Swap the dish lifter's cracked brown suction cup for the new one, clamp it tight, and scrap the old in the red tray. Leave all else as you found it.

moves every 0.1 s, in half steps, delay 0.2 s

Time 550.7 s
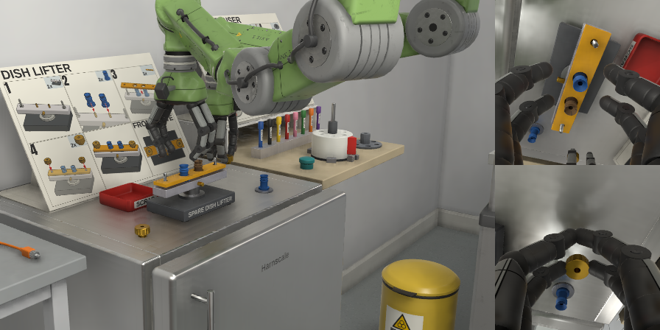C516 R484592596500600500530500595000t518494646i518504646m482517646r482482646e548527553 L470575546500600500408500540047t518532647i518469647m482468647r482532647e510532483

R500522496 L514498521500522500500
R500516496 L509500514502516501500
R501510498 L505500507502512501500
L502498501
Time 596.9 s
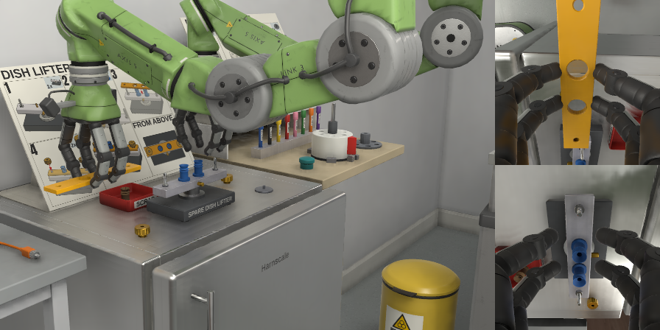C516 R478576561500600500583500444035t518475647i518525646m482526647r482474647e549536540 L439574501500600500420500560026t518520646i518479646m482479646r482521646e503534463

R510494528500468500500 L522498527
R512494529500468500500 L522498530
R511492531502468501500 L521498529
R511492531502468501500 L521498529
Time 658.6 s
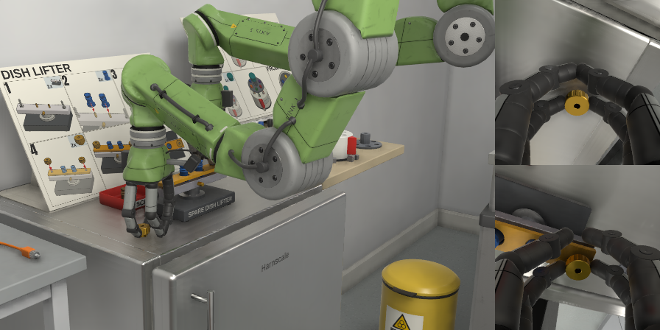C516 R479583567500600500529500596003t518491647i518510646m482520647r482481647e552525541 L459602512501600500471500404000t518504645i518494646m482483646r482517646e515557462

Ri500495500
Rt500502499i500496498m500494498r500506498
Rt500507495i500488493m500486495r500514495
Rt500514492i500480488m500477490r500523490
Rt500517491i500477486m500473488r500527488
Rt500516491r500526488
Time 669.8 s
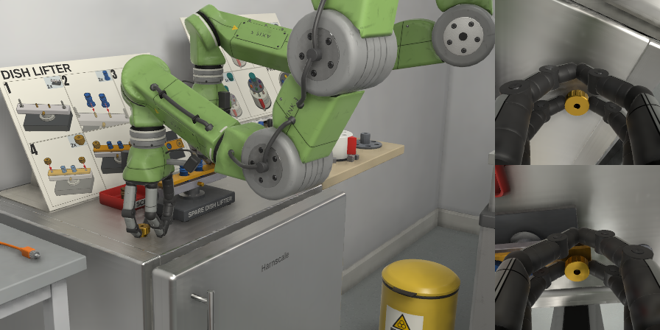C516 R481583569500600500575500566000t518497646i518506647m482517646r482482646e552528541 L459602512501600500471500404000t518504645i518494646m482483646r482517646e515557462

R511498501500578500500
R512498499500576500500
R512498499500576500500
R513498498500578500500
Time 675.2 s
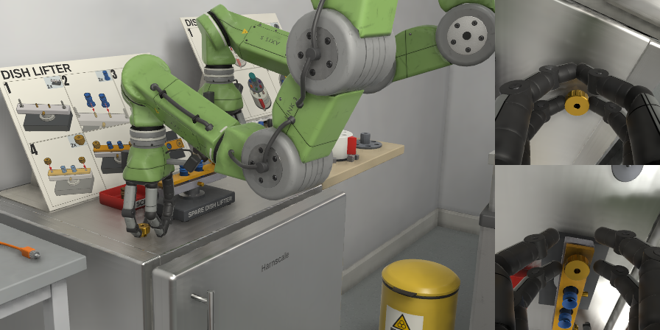C516 R485583570500600500597500477032t518476647i518524647m482524647r482476646e555532541 L459601512500600500471501404000t518504645i518494646m482483646r482517646e515557462

R485496494501390503500
R489496492499388502500
R492498489500390500500
R492498489500406500500
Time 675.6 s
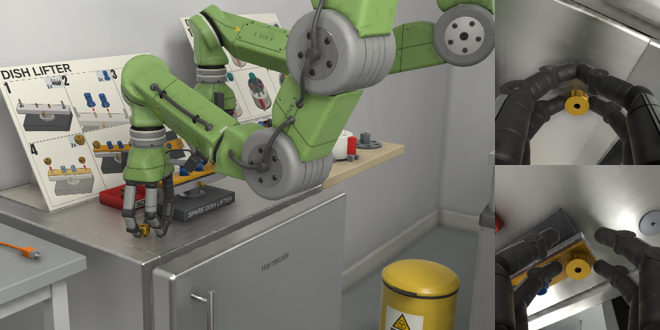C516 R481583569500600500582500557032t518476647i518524647m482524647r482476646e553528541 L459602512501600500471500404000t518504645i518494646m482483646r482517646e515557462

R495498488500426500500
R498498492500458500500
R502498496500486500500
hold
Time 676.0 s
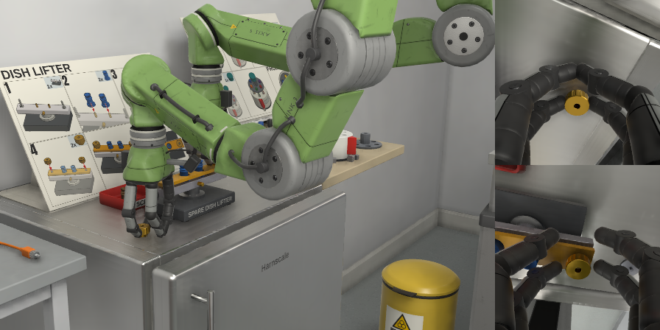C516 R479583567500600500532500595032t518476647i518524647m482524647r482476646e552526541 L459602512501600500471500404000t518504645i518494646m482483646r482517646e515557462

hold
hold
Rt500503500i500498500m500498500r500502500
Rt500506500i500495500m500495500r500505500
hold
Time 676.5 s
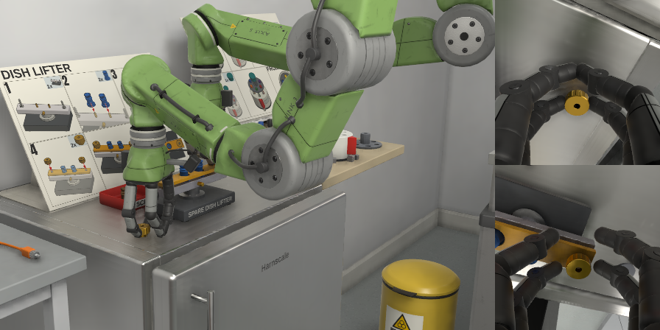C516 R479583567500600500530500595031t518476647i518524647m482524647r482476646e552526541 L459602512501600500471500404000t518504645i518494646m482483646r482517646e515557462

Rt500505500i500495500m500495500r500505500
Rt500505500i500495500m500495500r500505500
Rt500505500i500495500m500499500r500505500
Rt500505500i500495500r500499500
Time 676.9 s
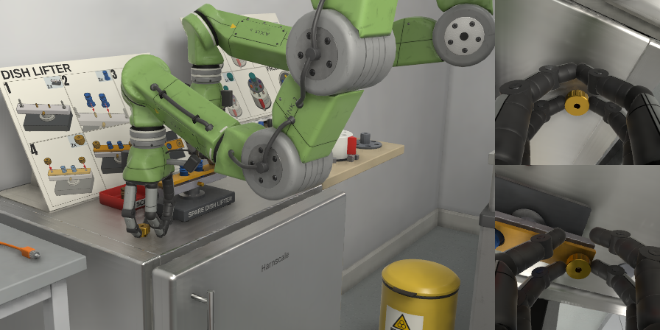C516 R479583567500600500530500595019t518483647i518518647m482520647r482481647e552526541 L459602512501600500471500404000t518504645i518494646m482483646r482517646e515557462

Rt500505500i500495500r500499500
Rt500505500i500495500
Rt500505500i500495500
Rt500505500i500495500
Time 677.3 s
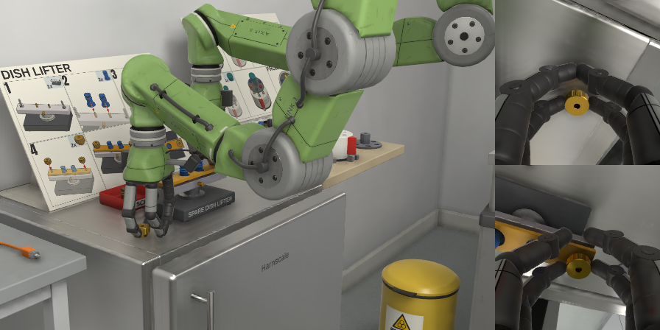C516 R479583567500600500530500595007t518490647i518512647m482520647r482480647e552526541 L459602512501600500471500404000t518504645i518494646m482483646r482517646e515557462

Rt500505500i500495500
Ri500495500
Rt500504498i500494497m500493498r500507498
Rt500509494i500486492m500484494r500516494
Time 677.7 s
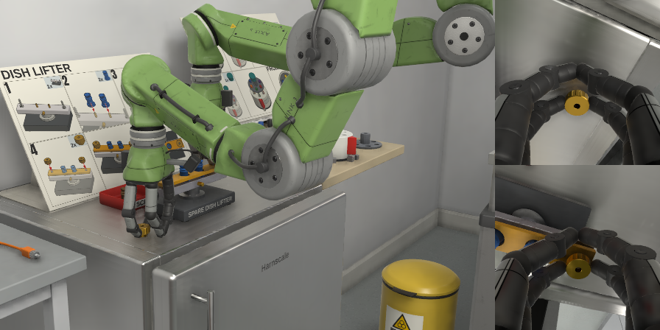C516 R479583567500600500530500595000t518495647i518507647m482519647r482481647e552526541 L459602512501600500471500404000t518504645i518494646m482483646r482517646e515557462

Rt500515490i500478486m500475489r500524489
Rt500516491i500476486m500473488r500526488
Rt500516491
hold
R502496501500516500500
R503496504500538500500
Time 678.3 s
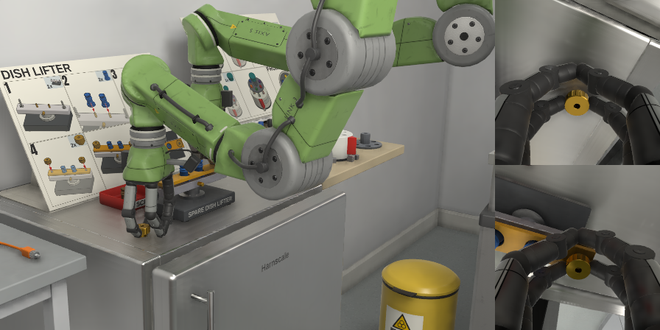C516 R479583567500600500530500595000t518496645i518506645m482518646r482483646e552526541 L459602512501600500471500404000t518504645i518494646m482483646r482517646e515557462

R506498506500556500500
R508498506500570500500
R510498507500576500500
R510500507502576501500
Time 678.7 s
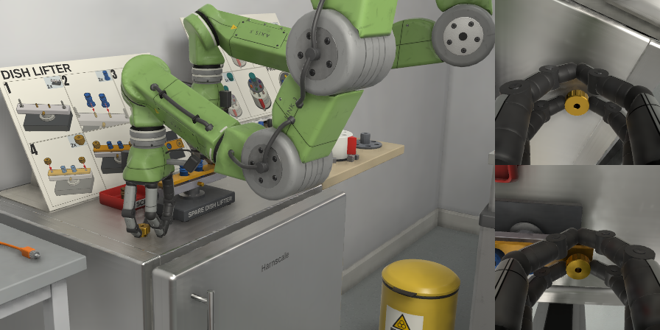C516 R480583569500600500564500577000t518496645i518506645m482518646r482483646e552527541 L459602512501600500471500404000t518504645i518494646m482483646r482517646e515557462

R512500507502578501500
R514500503500578500500
R514500503500578500500
R515500501500578500500
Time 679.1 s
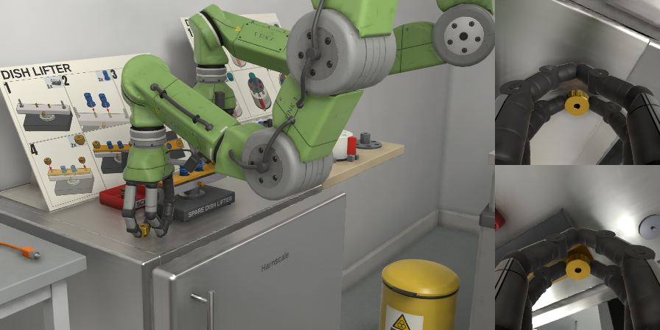C516 R482583570500600500596500529000t518496645i518506645m482517646r482483646e553531541 L459602512501600500471501404000t518504645i518494646m482483646r482517646e515557462

R514500499500576500500e507506499
R514500496500576500500
R514500496500576500500
R513500493500578500500
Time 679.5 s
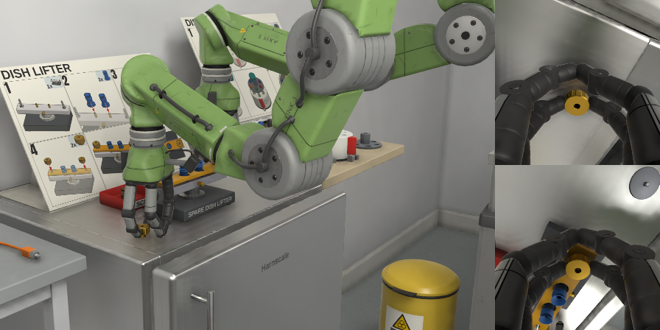C516 R484583570500600500596501471000t518496645i518506645m482517646r482483646e556533541 L459602512501600500471500404000t518504645i518494646m482483646r482517646e515557462

R512500491500578500500
R512500491500576500500
R511500488498576499500
R511500488498578499500
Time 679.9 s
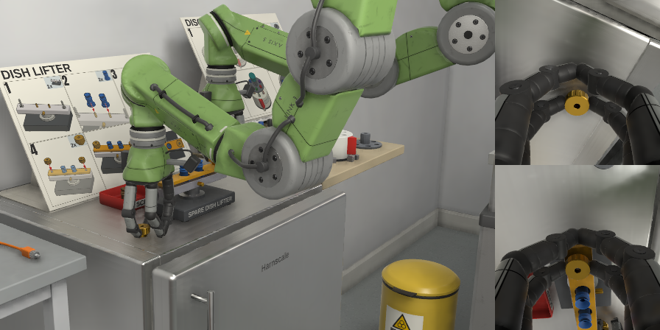C516 R487583569499600501564501423000t518496645i518506645m482517646r482482646e557536540 L459602512501600500471500404000t518504645i518494646m482483646r482517646e515557462

R507500488500578500500
R505502487500576500500
R503502486500576500500
R503502486498576499500
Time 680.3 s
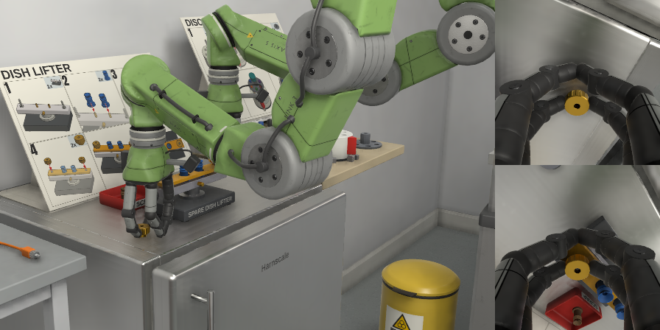C516 R488583567499600501511501401000t518496645i518506645m482517646r482482646e558539539 L459602512501600500471500404000t518504645i518494646m482483646r482517646e515557462

R500500487498576499500
R499500486498578499500
R499500486500578500500
R498500487500576500500
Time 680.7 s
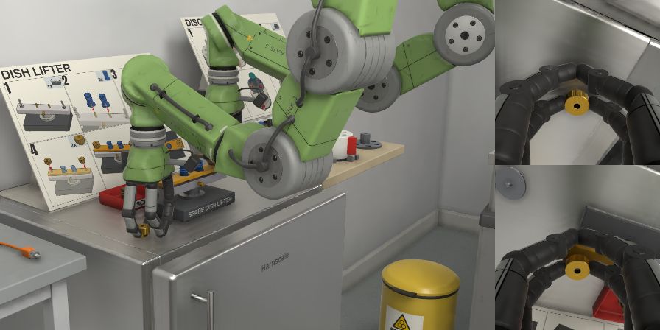C516 R487583564500600500455500411000t518496645i518506645m482517646r482482646e558542538 L459602512501600500471500404000t518504645i518494646m482483646r482517646e515557462

R497500489498564499500
R498500492498550499500
R501500494500530500500
R502500496
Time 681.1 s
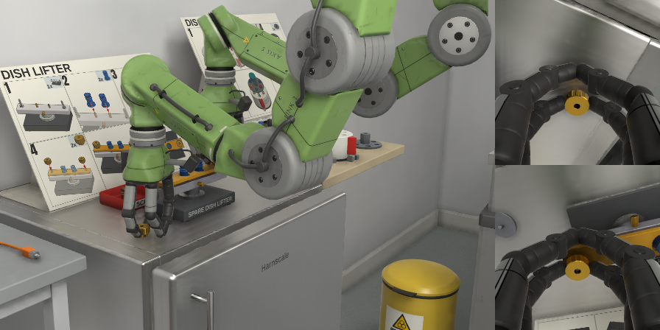C516 R486583563500600500418500442000t518496645i518506645m482517646r482482646e556544538 L459602512501600500471500404000t518504645i518494646m482483646r482517646e515557462

hold
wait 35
R503498499500500500500
hold
hold
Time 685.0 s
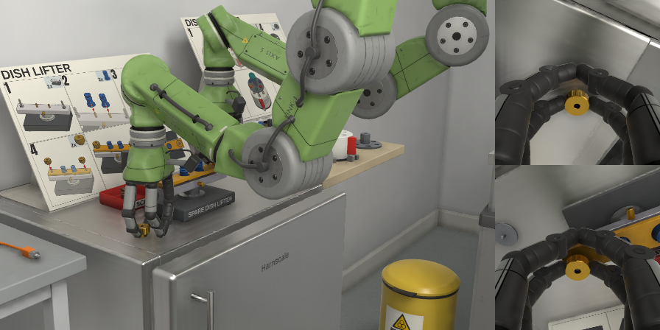C516 R486583562500600501415500447000t518496645i518506645m482517646r482482646e556544538 L459602512501600500471500404000t518504645i518494646m482483646r482517646e515557462

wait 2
Rt500513493i500480489m500477490r500524490
Rt500501497i500493495m500487495r500513495
Rt500487500i500511500m500501499r500500499
Rt500481501i500518501m500507500r500494500
Rm500507500r500493500
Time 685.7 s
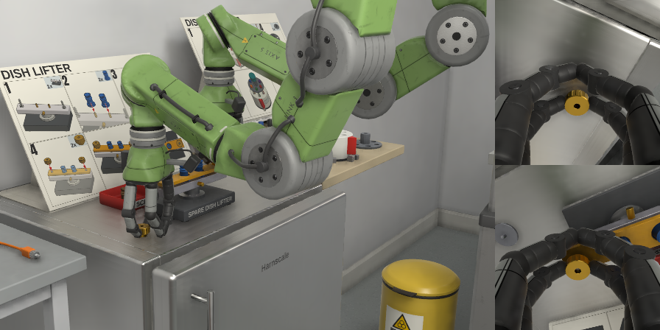C516 R486583563500600501415500447000t518492645i518506644m482518646r482482646e556544538 L459602512501600500471500404000t518504645i518494646m482483646r482517646e515557462

Rm500506501r500493501
Rm500502501r500497501
hold
Rm500499500r500501500
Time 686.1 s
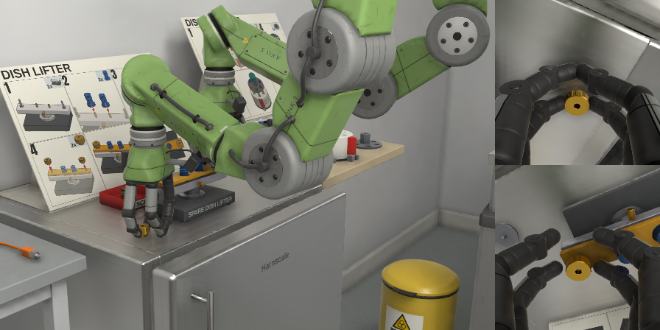C516 R486583562500600501416500446031t518476646i518524646m482525647r482475647e556544538 L459602512501600500471500404000t518504645i518494646m482483646r482517646e515557462

hold
R503498499500486500500
R508498502500460500500
R511498506500432500500
R510498510500408500500
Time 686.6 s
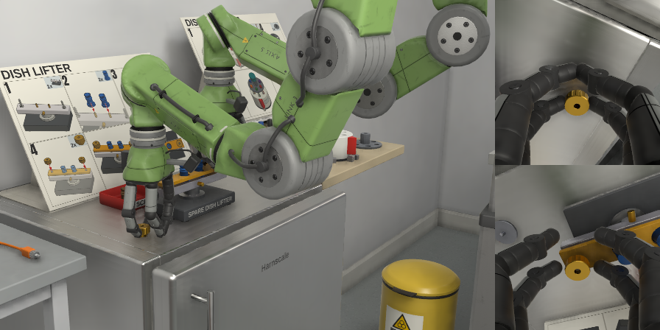C516 R486583563500600501424500435031t518476646i518524646m482524647r482476647e556544538 L459602512501600500471500404000t518504645i518494646m482483646r482517646e515557462

R509498514500394500500
R508500515500390500500
R505498516500390500500
R501498514501390498500
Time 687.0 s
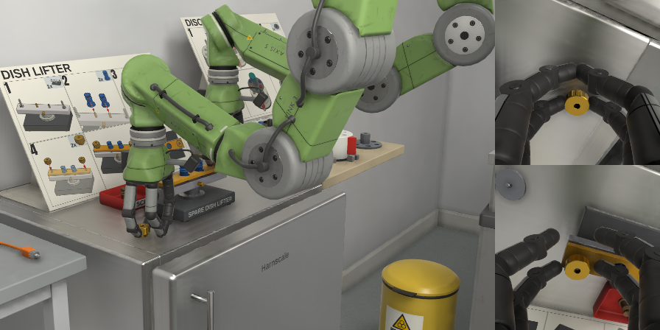C516 R488583566500600500488500401032t518476646i518524646m482524647r482476647e558541539 L459602512501600500471500404000t518504645i518494646m482483646r482517646e515557462

R497498514500390500500
R493498512500390500500
R490498510502390501500
R486498509502388501500
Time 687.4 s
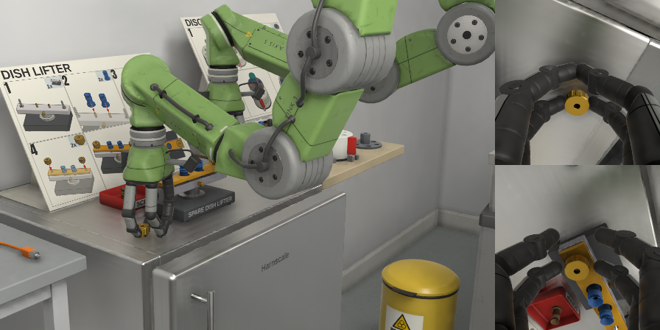C516 R487583569500600500565500424032t518476646i518524646m482524647r482476647e557537540 L459602512501600500471500404000t518504645i518494646m482483646r482517646e515557462

R486500506500388500500
R485500503500388500500
R484500500499390502500
R487500495499390502500
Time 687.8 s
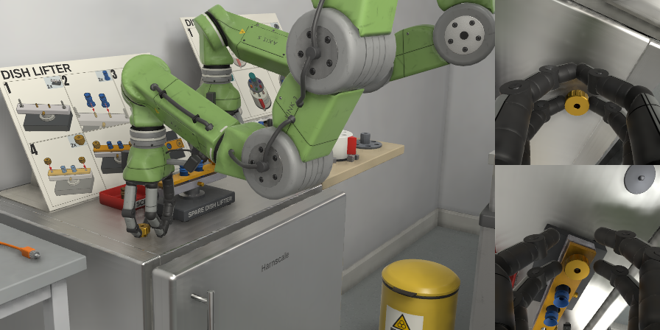C516 R483583570501600500600499498032t518476646i518524646m482524647r482476647e554532541 L459602512501600500471500404000t518504645i518494646m482483646r482517646e515557462

R486498492501390503500
R488498489502390501500
R493498487500398500500
R495498488500414500500e496482498
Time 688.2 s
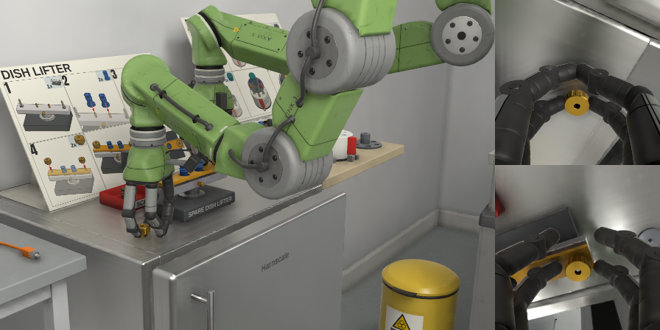C516 R480584569500600500569500573032t518476646i518524646m482524647r482476647e552529541 L459602512501600500471500404000t518504645i518494646m482483646r482517646e515557462

R498498492500440500500
R500496496499472502500
R503500499
hold
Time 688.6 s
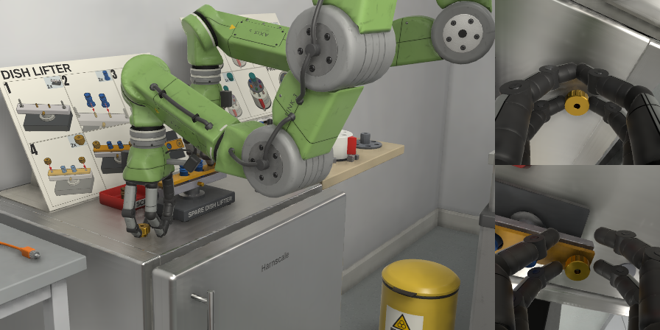C516 R479584567500600500529500596032t518476646i518524646m482524647r482476647e552526541 L459602512501600500471501404000t518504645i518494646m482483646r482517646e515556462

hold
hold
Rt500504500i500496500m500494500r500505500
hold
Rt500504500i500496500r500505500
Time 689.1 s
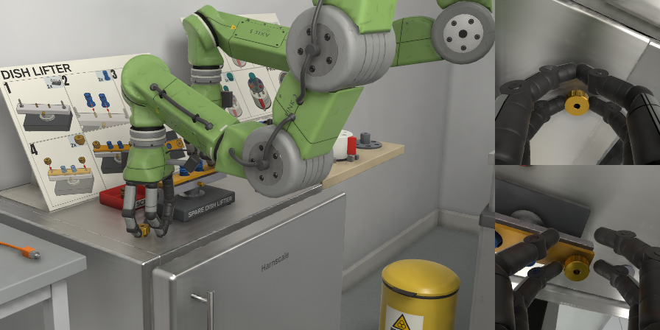C516 R479584568500600500530500596030t518477646i518523646m482523647r482477647e552526541 L459602512501600500471500404000t518504645i518494646m482483646r482517646e515556462

Rt500504500i500496500m500494500r500505500
Rt500504501i500496501m500494500r500500499
Rt500504500i500496500m500499499r500500499
Rt500505500i500495500m500500499
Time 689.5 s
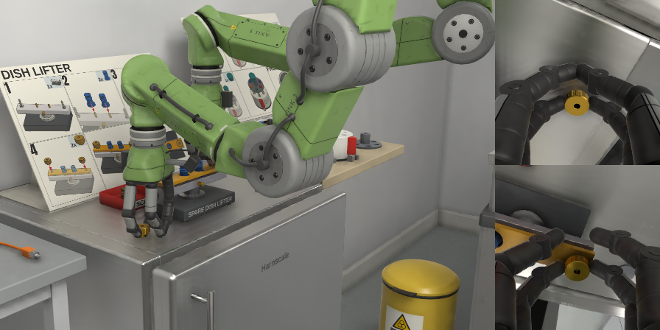C516 R479584567500600500530500595020t518482646i518518646m482518647r482480647e552526541 L459602512501600500471501404000t518504645i518494646m482483646r482517646e515556462

Rt500505500i500494500
Rt500505500r500500501
Rt500505500i500495500r500499500
Rt500505500i500494500
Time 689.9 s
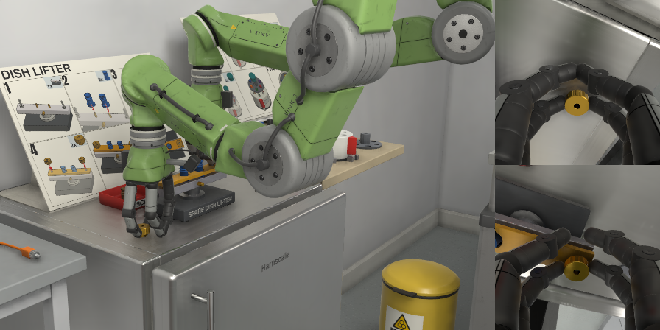C516 R479584568500600500530500595008t518488647i518513647m482519647r482479646e552526541 L459602512501600500471500404000t518504645i518494646m482483646r482517646e515556462

Rt500505500
Rt500505500i500495500
Rt500503498i500494497m500493498r500506498
Rt500509495i500485492m500484494r500516495
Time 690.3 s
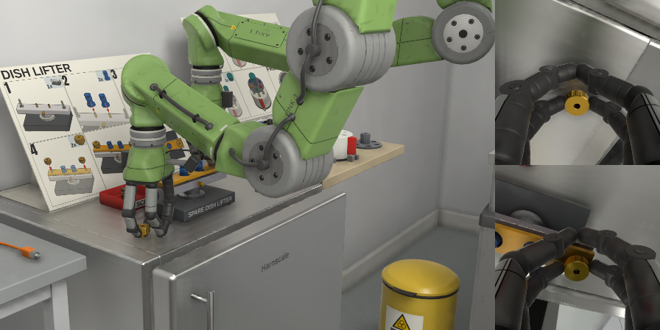C516 R479584568500600500530500595000t518494647i518508647m482519647r482478646e552526541 L459602512501600500471500404000t518504645i518494646m482483646r482517646e515556462

Rt500515491i500477486m500475489r500525490
Rt500518491i500475486m500473488r500527489
Rt500517491m500473488
hold
hold
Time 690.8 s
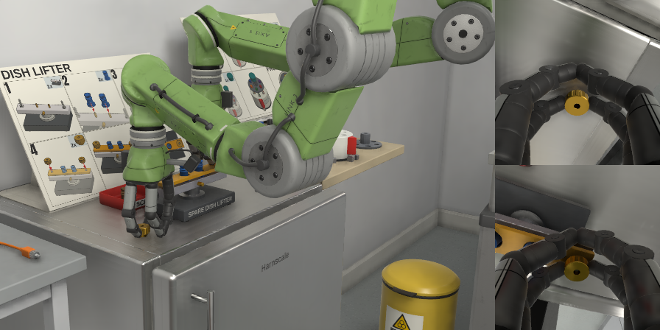C516 R479584568500600500530500595000t518495645i518505646m482516646r482481646e552526541 L459602512501600500471500404000t518504645i518494646m482483646r482517646e515556462

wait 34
R503498499500508500500
R504498502500526500500
R504498505500544500500
R506496506500558500500
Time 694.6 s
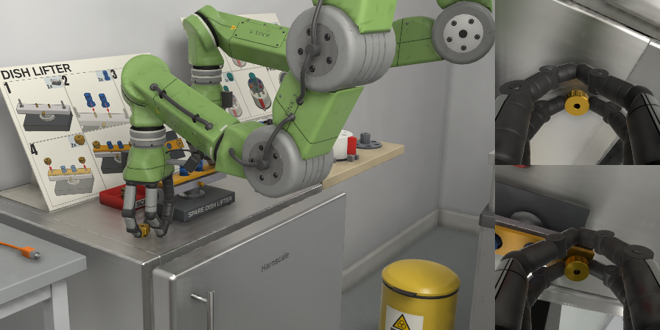C516 R479584568500600500538500592000t518495645i518505646m482516646r482481646e552527541 L459602512501600500471500404000t518504645i518494646m482483646r482517646e515556462

R508496506500568500500
R508498506500572500500
R509498505500572500500m500473487
R512498504500572500500
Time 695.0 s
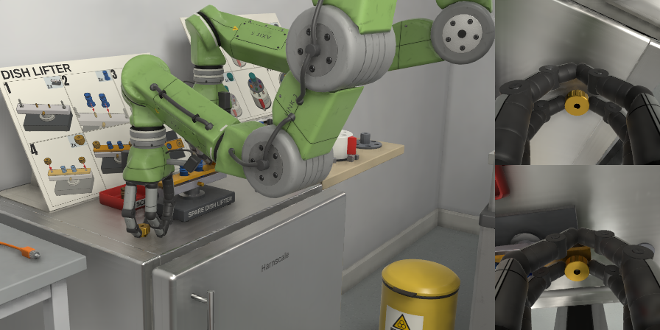C516 R481584570500600500577500564000t518495645i518505646m482517647r482482646e552529541 L459602512501600500471500404000t518504645i518494646m482483646r482517646e515556462

R512498502500572500500
R512498502501572498500
R512498499501572498500
R512498499500570500500
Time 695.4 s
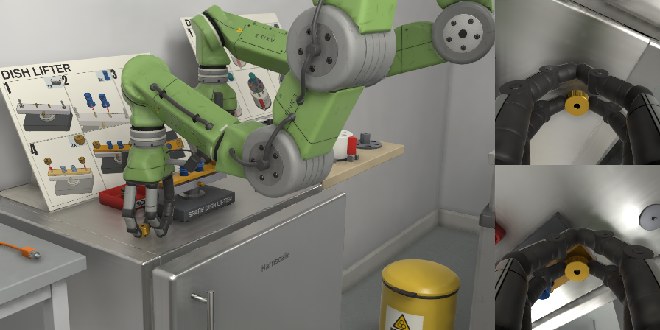C516 R483584571500600500599500515000t518495645i518505646m482517646r482482646e554532541 L459602512501600500471500404000t518504645i518494646m482483646r482517646e515556462

R513496498500572500500
R512498495500572500500
R510498494500572500500
R511498492500572500500
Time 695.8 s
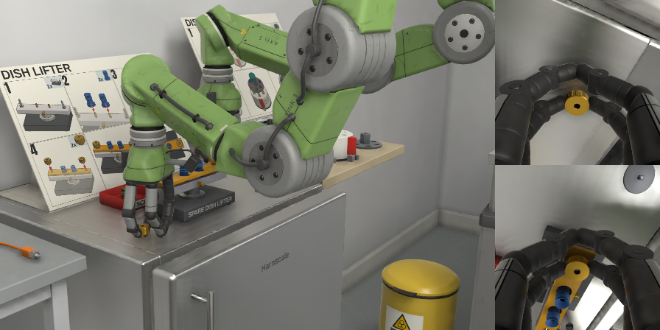C516 R485584570500600500593500463000t518495645i518505646m482517647r482482646e556535541 L459602512501600500471500404000t518504645i518494646m482483646r482517646e515556462

R509498491500572500500
R507498490500572500500
R506498489500572500500
R504498488500570500500
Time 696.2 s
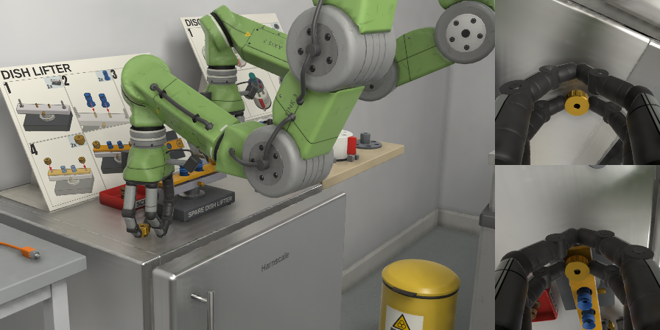C516 R487584569500600500560500420000t518495645i518505646m482517647r482482646e557538540 L459602512501600500471500404000t518504645i518494646m482483646r482517646e515556462

R502498488500570500500
R502498488500572500500
R502498488500572500500
R500498487500572500500
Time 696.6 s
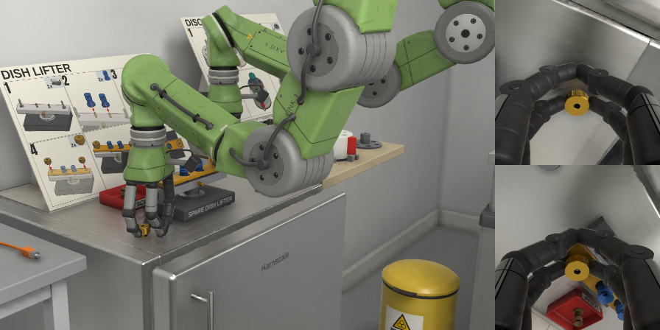C516 R488584567500600500511500401000t518495645i518505646m482517646r482482646e558540539 L459601512500600500471500404000t518504645i518494646m482483646r482517646e515556462

R499498488500572500500
R498498490500572500500
R497498489500572500500
R496498491499570502500
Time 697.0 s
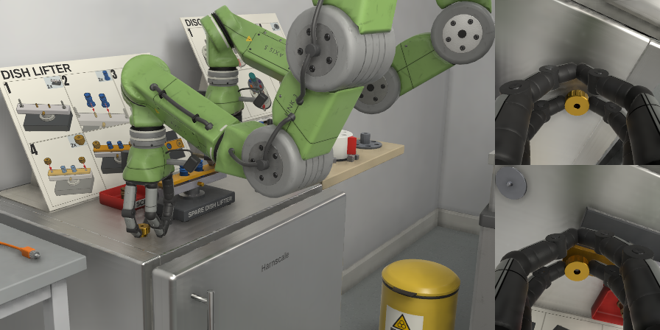C516 R487584564500600501457501409000t518495645i518505646m482517646r482482646e557543539 L459602512501600500471500404000t518504645i518494646m482483646r482517646e515556462

R496498491499566502500
R497498494500556500500
R497498496500538500500
R501498498500518500500
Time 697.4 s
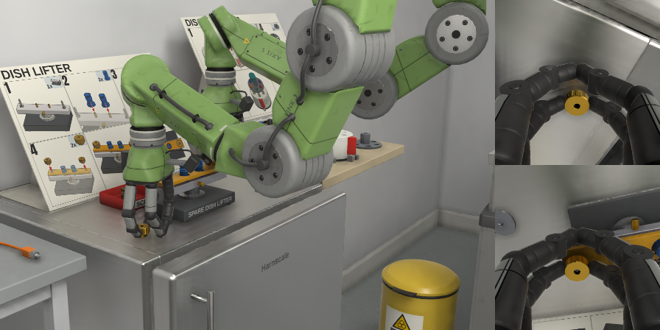C516 R486584563500600500420500440000t518495645i518505646m482517646r482482646e556545538 L459602512501600500471500404000t518504645i518494646m482483646r482517646e515556462

hold
R503498499
hold
hold
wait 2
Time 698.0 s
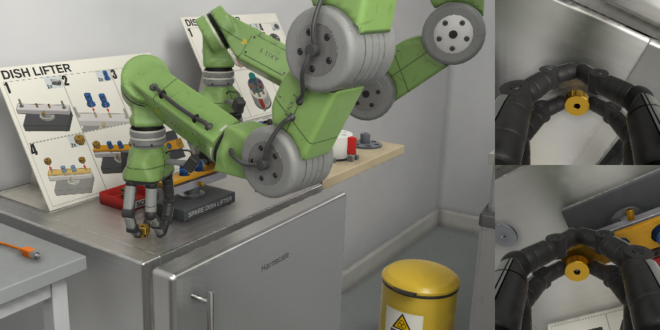C516 R486584562500600500416500446000t518495645i518505646m482517646r482482646e555545539 L459602512501600500471501404000t518504645i518494646m482483646r482517646e515556462

hold
Rt500512493i500480488m500477489r500522490
Rt500499498i500496496m500489495r500510496
Rt500485501i500513500m500503499r500498500
Rt500482501i500519501m500507500r500494500
Rm500508500r500494500
Rr500495501
Rm500502500
